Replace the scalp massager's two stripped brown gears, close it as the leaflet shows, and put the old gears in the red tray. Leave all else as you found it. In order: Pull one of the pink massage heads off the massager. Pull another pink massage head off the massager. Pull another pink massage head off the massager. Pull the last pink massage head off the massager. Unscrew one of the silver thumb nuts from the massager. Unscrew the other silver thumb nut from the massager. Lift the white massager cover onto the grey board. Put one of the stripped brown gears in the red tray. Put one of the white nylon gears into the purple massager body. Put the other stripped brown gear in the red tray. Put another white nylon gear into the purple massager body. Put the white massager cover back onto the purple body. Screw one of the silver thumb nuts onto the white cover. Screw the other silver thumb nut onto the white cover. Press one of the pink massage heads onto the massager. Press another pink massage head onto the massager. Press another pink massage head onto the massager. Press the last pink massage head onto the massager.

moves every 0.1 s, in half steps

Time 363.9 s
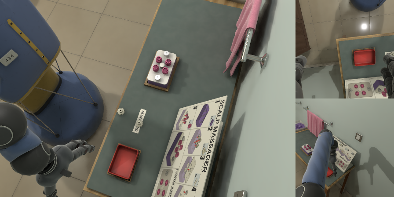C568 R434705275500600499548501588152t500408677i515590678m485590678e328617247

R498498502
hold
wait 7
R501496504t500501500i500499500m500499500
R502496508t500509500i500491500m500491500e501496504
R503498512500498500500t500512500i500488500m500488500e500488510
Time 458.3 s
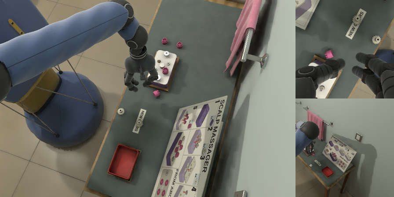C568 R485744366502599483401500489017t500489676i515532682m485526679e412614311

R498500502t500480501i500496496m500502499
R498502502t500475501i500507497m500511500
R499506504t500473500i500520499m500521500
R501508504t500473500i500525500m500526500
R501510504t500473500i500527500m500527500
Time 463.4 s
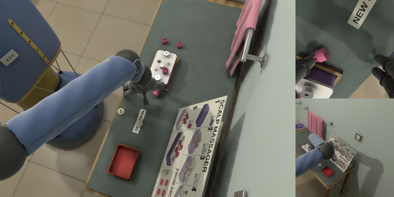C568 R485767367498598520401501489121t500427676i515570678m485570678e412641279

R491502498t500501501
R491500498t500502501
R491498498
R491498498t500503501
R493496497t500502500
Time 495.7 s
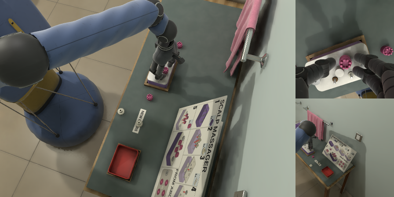C568 R508754388500600501432500427035t500470677i515528678m485528678e425623326

R498500502t500508498i500494499m500495499
R498502502t500504500i500497500m500497500
R498506500t500505499i500495499m500496499
R500506500t500513496i500489497m500489497
R500506502t500502500i500499500m500499500
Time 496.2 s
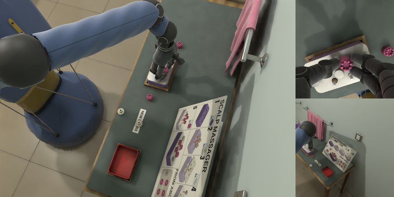C568 R508755388500600501432500427017t500480675i515520677m485520676e426624326

R498504502t500505498i500497499m500497499
Rt500494502i500503501m500504502
Rt500494502i500503501
Rt500494503
Rt500502501i500497501m500497501
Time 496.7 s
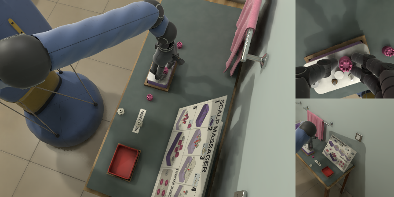C568 R508756388500600500432500427027t500474677i515523678m485523678e426624326

Rt500506499m500496500
Rt500507499i500495500m500495500
Rt500506500i500494500m500494500
Rt500501500i500494500m500495500
Ri500499500m500495500
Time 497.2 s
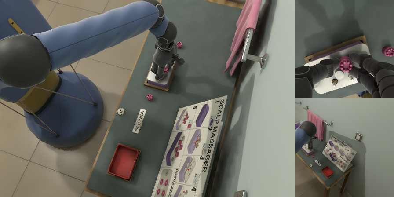C568 R508756388500600500432500427016t500478678i515518679m485517679e426624326

Rt500505498i500497499m500498499
Rt500511496i500494497m500496498
Rt500515494i500491496m500493496
Rt500513495i500492497m500493497
Rt500512496
Ri500492497
hold
Rt500513495i500491497m500492497
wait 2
R498496500
R498494500
R498492500
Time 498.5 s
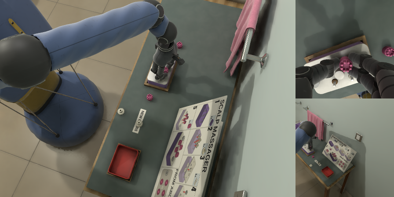C568 R508756388500600501432500427014t500480677i515517678m485516678e426624326

hold
R498492502
R498490502
R498490500
R498492500
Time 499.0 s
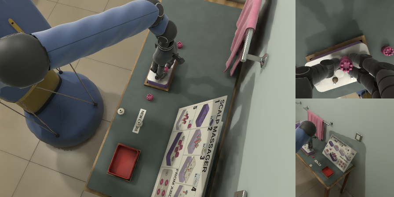C568 R508754388500600500432500427014t500481677i515517678m485516678e425623326

hold
hold
hold
R498488502
R498478502
R498472502
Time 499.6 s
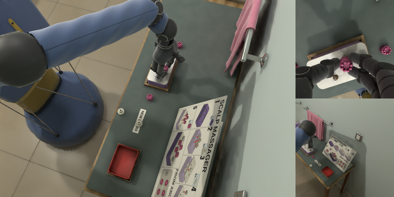C568 R508752388500600501432500427014t500481677i515517678m485516678e425622326

R500476500
R500486500
hold
R498498502
hold
hold
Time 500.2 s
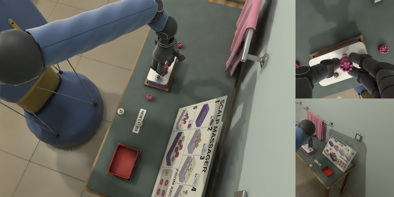C568 R508749388500600501432500427014t500481677i515517678m485516678e424621327

R499496496
R500494490
R500490480500508500500
R499488469498518500500
R501490457500528500500
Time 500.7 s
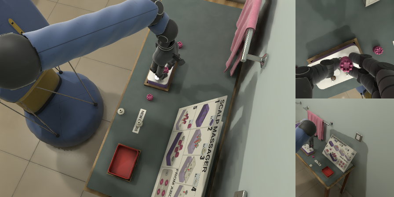C568 R508748384500600500427500431014t500481677i515517678m485516678e422620324

R501496449500534500500
R501500440500536500500e493512461
R503500440498536500500
R504498442498536500500
R502500442500538500500
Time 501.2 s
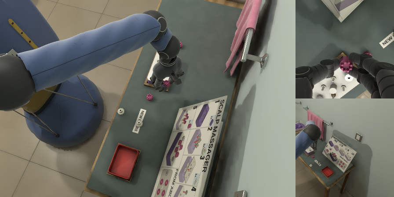C568 R510748367500600500408500461014t500481677i515517678m485516678e420623313

R500510445500538500500
R499524451498538500500
R501540467498538500500
R501552485498534500500
R499558496498524500500
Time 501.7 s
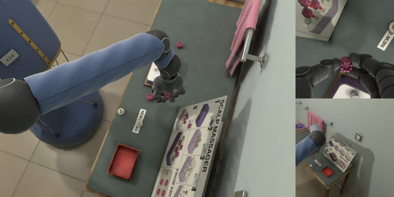C568 R510758357500600500400500493014t500481677i515517678m485516678e421631303

R500556502500514498500
R498548502500506498500
R498538502e514524499
R498524502
R498514502
